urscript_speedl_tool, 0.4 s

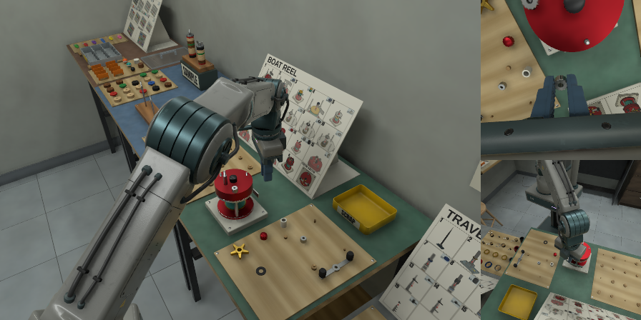R 35 603 726, -1 100 -1, -23 0 97, 14. Camera 731, -3 61 79, 100 5 0

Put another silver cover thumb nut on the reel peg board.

speedl(in_tool([-0.123, -0.074, 0.094, 0.00, 0.00, 1.98]), a=5)
rq_move(255)
